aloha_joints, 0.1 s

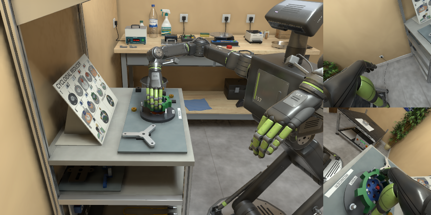R joints 103 78 -101 98 123 -70 -57, 425 -343 86, -1 -1 -100, 32 95 -1, 96, tips 14 -19 119, 22 111 121, 4 110 124, -12 119 114, -28 103 103. L joints 118 79 -73 128 -86 98 -130, 351 305 261, -1 0 -100, -100 -1 1, 96, tips 15 12 123, 21 -106 124, 4 -106 125, -13 -107 122, -28 -104 102. Torso joints 352. Base. Camera 781 691 618, -30 -83 -46, -94 34 1
[2.063, 1.381, -1.275, 2.241, -1.502, 1.708, -2.272, 1.00, 0.015, 0.012, 0.123, 0.021, -0.106, 0.124, 0.004, -0.106, 0.125, -0.013, -0.107, 0.122, -0.028, -0.104, 0.102, 1.800, 1.361, -1.768, 1.710, 2.145, -1.214, -0.991, 1.00, 0.014, -0.019, 0.119, 0.022, 0.111, 0.121, 0.004, 0.110, 0.124, -0.012, 0.119, 0.114, -0.028, 0.103, 0.103, 0.352, 0.000, 0.000, 0.000]

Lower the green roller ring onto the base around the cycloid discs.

[2.063, 1.381, -1.275, 2.241, -1.502, 1.708, -2.272, 1.00, 0.015, 0.012, 0.123, 0.021, -0.106, 0.124, 0.004, -0.106, 0.125, -0.013, -0.107, 0.122, -0.028, -0.104, 0.102, 1.795, 1.355, -1.769, 1.700, 2.152, -1.215, -0.980, 1.00, 0.012, 0.008, 0.125, 0.019, 0.086, 0.127, 0.006, 0.094, 0.126, -0.011, 0.112, 0.117, -0.028, 0.103, 0.103, 0.352, 0.000, 0.000, 0.000]
